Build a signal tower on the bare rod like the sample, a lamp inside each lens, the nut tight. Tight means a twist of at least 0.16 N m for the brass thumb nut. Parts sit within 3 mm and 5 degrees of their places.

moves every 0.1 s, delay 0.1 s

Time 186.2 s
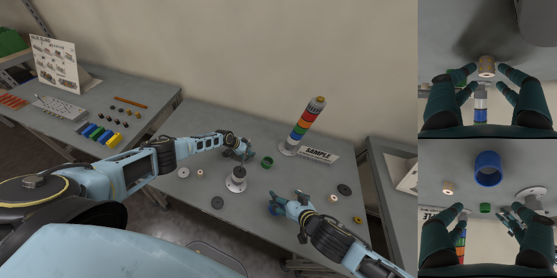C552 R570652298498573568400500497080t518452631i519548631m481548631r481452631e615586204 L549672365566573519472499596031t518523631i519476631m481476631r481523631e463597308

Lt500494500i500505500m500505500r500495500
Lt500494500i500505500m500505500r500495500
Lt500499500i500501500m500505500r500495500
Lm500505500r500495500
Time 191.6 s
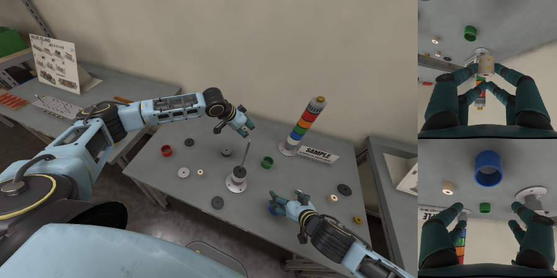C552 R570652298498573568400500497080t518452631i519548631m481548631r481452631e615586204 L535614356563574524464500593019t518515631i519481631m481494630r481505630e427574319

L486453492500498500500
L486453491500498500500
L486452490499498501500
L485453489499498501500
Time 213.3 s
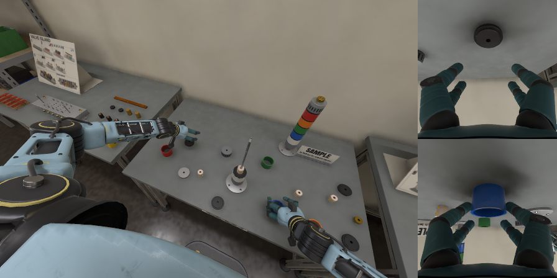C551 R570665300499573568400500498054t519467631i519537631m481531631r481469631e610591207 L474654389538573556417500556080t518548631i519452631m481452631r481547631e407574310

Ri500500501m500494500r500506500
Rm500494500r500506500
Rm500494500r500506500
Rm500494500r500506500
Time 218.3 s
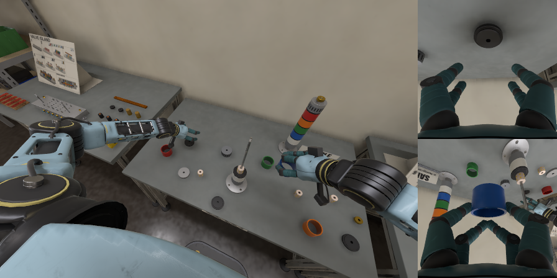C552 R561607313485574566402500478049t518469630i519535631m481505631r481495631e620575219 L472658385538573557417500555080t518548631i519452631m481452631r481547631e406578306

R491452515500495500500
R491453515500495500500
R489454514500495500500
R483459514500495500500
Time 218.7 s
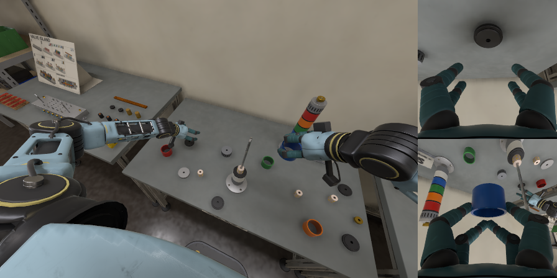C552 R558590319481574565404500472049t518469630i519535631m481505631r481495631e618570230 L472658385538573557417500555080t518548631i519452631m481452631r481547631e406578306

R474465513501496501500
R464477511501497501500
R457488509
R453496508
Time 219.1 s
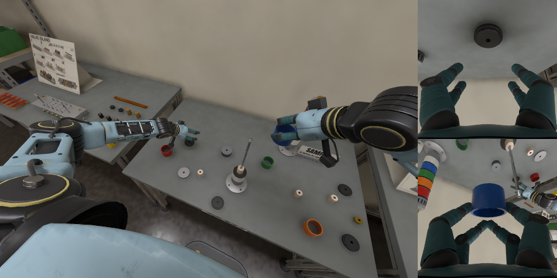C552 R549581323478574564405499469049t518469630i519535631m481505631r481495631e615568239 L472658385538573557417500555080t518548631i519452631m481452631r481547631e406578306

R453500507
R459503505
R467506504
R480508502
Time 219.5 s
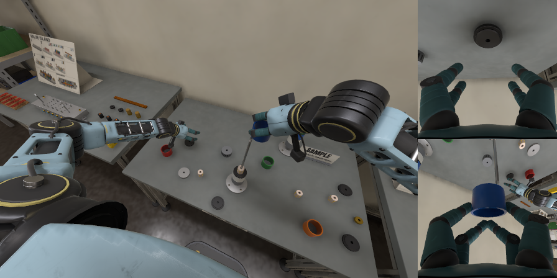C552 R533582326478574564405499468049t518469630i519535631m481505631r481495631e606568253 L472658385538573557417500555080t518548631i519452631m481452631r481547631e406578306

R490509500
hold
R500503498
hold
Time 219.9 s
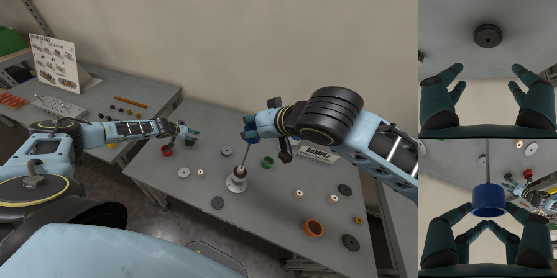C552 R530584326478573564405499468049t518469630i519535631m481505631r481495631e604569254 L472658385538573557417500555080t518548631i519452631m481452631r481547631e406578306

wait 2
R501501498
R501504498
R501508498
R501513498
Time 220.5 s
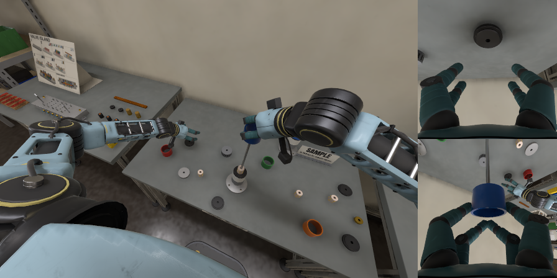C552 R531585326478573564405499468049t518469630i519535631m481505631r481495631e605570254 L472658385538573557417500555080t518548631i519452631m481452631r481547631e406578306

R501519499
R501524499
R501526499
R500527498
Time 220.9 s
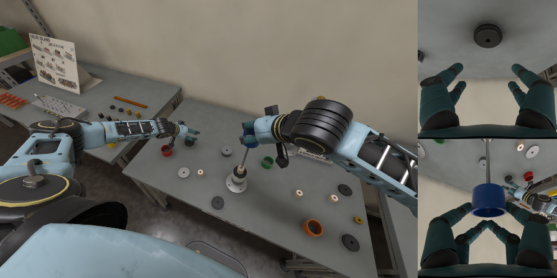C552 R531591327478573564405499468049t518469630i519535631m481505631r481495631e605573252 L472658385538573557417500555080t518548631i519452631m481452631r481547631e406578306

R500527498
R499527498
R500527498
R501528499
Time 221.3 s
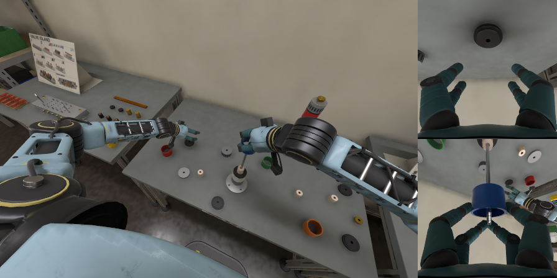C552 R530600327478573564405499468049t518469630i519535631m481505631r481495631e605578250 L472658385538573557417500555080t518548631i519452631m481452631r481547631e406578306

R501528499
R500528499
R500528498
R500528497
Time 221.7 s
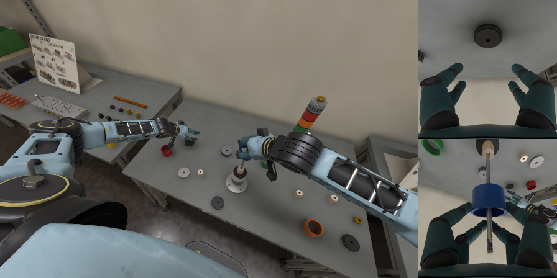C552 R530610327478573564405499468049t518469630i519535631m481505631r481495631e604582248 L472658385538573557417500555080t518548631i519452631m481452631r481547631e406578306

R501527498
R501527498e498507496
R501527499
R500528498
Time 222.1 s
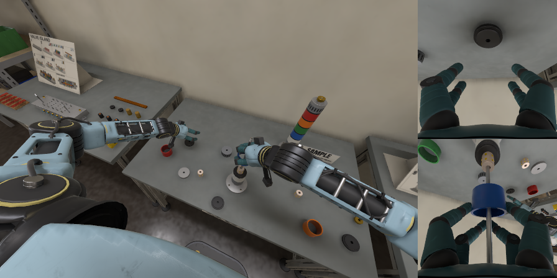C552 R530619327478573564405499468049t518469630i519535631m481505631r481495631e604585246 L472658385538573557417500555080t518548631i519452631m481452631r481547631e406578306

R501528498
R500527498
R501527498
R501527498
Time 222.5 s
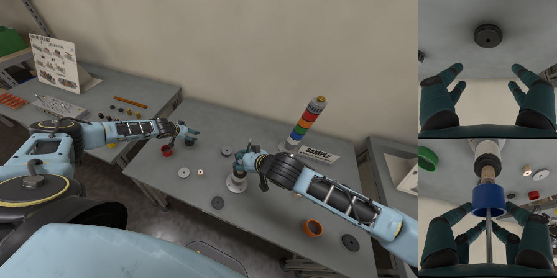C552 R530629327478573564405499468049t518469630i519535631m481505631r481495631e603589244 L472658385538573557417500555080t518548631i519452631m481452631r481547631e406578306

R501524499
R500520499
R500514499
R501509498
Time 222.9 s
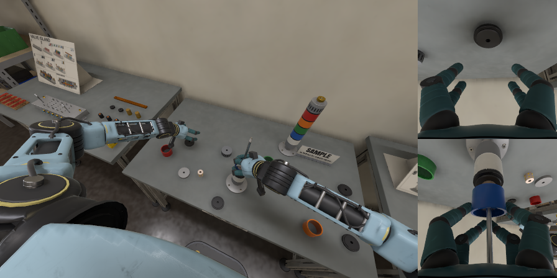C552 R530637327478573564405499468049t518469630i519535631m481505631r481495631e602591243 L472658385538573557417500555080t518548631i519452631m481452631r481547631e406578306

hold
hold
hold
hold
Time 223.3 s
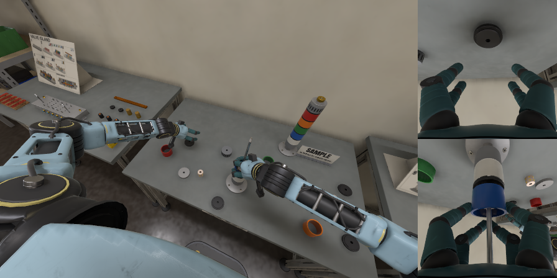C552 R531639326478573564405499468049t518469630i519535631m481505631r481495631e602592243 L472658385538573557417500555080t518548631i519452631m481452631r481547631e406578306

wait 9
R500500499
hold
R499501498
hold
R500501498
R500501498
R501502498
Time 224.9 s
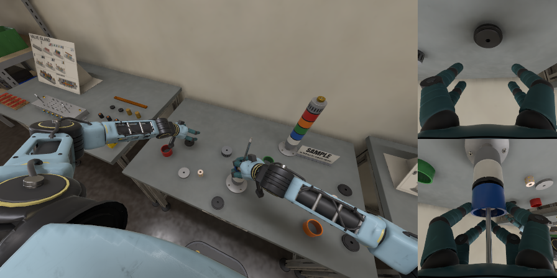C552 R530639326478573564405499468049t518469630i519535631m481505631r481495631e601592243 L472658385538573557417500555080t518548631i519452631m481452631r481547631e406578306

hold
R500501499
R500501499
hold
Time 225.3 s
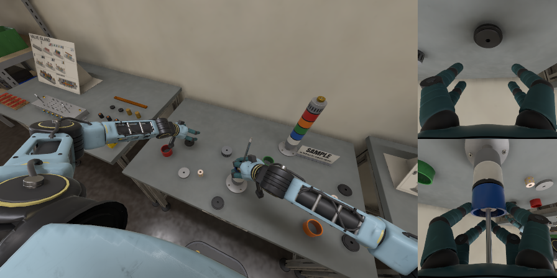C552 R530640326478573564405499468049t518469630i519535631m481505631r481495631e601592243 L472658385538573557417500555080t518548631i519452631m481452631r481547631e406578306

R500501499
R500501499
R500502498
hold
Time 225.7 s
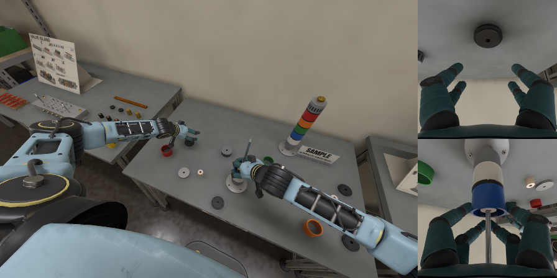C552 R530641326478573564405499468049t518469630i519535631m481505631r481495631e601593243 L472658385538573557417500555080t518548631i519452631m481452631r481547631e406578306

R501502498
R501503499
R501503499
R500499499
hold
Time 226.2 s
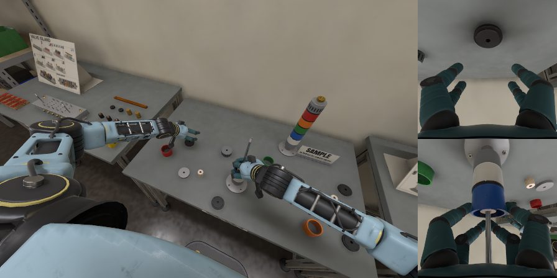C551 R531637329479573565405499469049t518470630i519535631m481505631r481495631e601589244 L474654388539573556417500556080t518548631i519452631m481452631r481547631e407574310

hold
hold
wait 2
R501500498
hold
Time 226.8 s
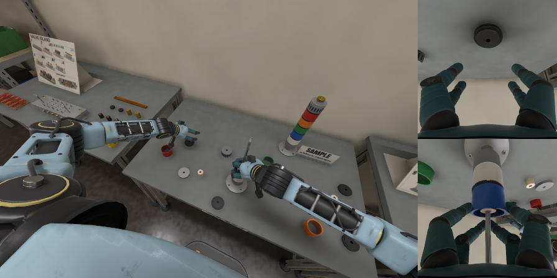C552 R530641326478573564405499468049t518469630i519535631m481505631r481495631e601593243 L472658385538573557417500555080t518548631i519452631m481452631r481547631e406578306

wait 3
Rt500508499i500486498m500487494r500513494
Rt500502500i500497500m500497499r500503499
Rt500498500i500502500m500502500r500498500
Rt500497500i500504500m500503500r500497500
Rt500494500i500506500m500508500r500492500
Rt500481500i500519500m500532500r500468500
Rt500480500i500520500m500539500r500461500
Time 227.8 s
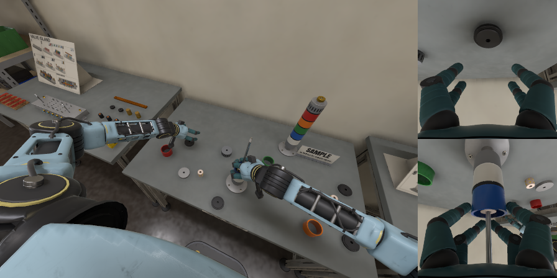C552 R530641326478573564405499468066t518460631i519543632m481517632r481483632e601593242 L472658385538573557417500555080t518548631i519452631m481452631r481547631e406578306

R500499499t500488500i500512499
Rt501500500i500500499
Ri500494500
Rt500503500i500494500
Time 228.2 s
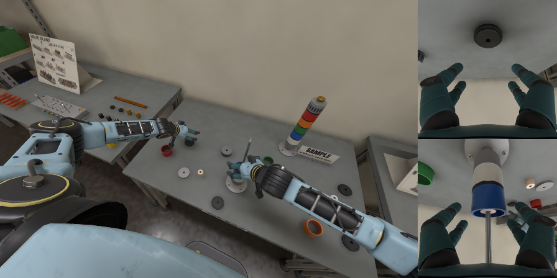C552 R530641326478573564405499468085t519451631i519552631m481547631r481453631e601593242 L472658385538573557417500555080t518548631i519452631m481452631r481547631e406578306

Ri500496500
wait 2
R502499496
R503499492
R505498485
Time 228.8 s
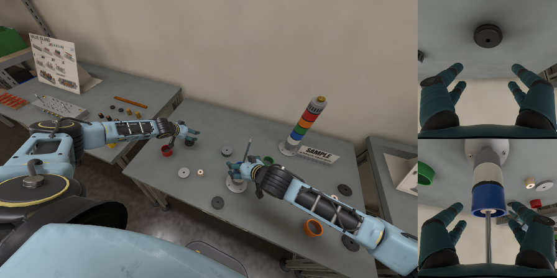C552 R531641325478573564405499468081t518452631i519549631m481548631r481452631e602593242 L472658385538573557417500555080t518548631i519452631m481452631r481547631e406578306

R508497478
R511496469
R514496462
R520498461499503499500
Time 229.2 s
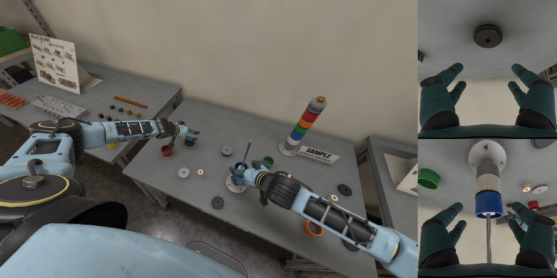C552 R534640317478573564405499468081t518452631i519549631m481548631r481452631e606592235 L472658385538573557417500555080t518548631i519452631m481452631r481547631e406578306

R527501465499506500500
R534505477500508500500
R539509489500510500500
R542511497500511500500
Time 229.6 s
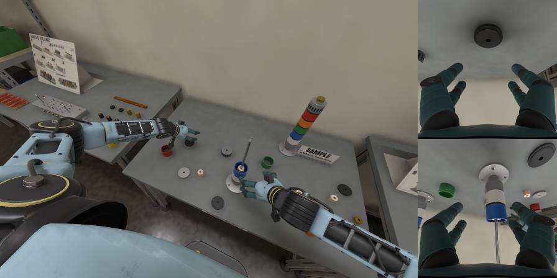C551 R545637311484574566403499477081t518452631i519549631m481548631r481452631e612586226 L474654388539573556417500556080t518548631i519452631m481452631r481547631e407574310

R544512500500511500500
R544512501500511499500
R544511501500511499500
R544511502500512499500
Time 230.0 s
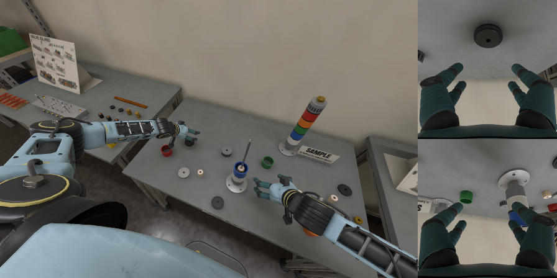C552 R558645309492574567401500488081t518452631i519549631m481548631r481452631e615587218 L472658385538573557417500555080t518548631i519452631m481452631r481547631e406578306

R544512502501512500500
R544513502501512500500
R543513502501511500500
R543513501500511499500
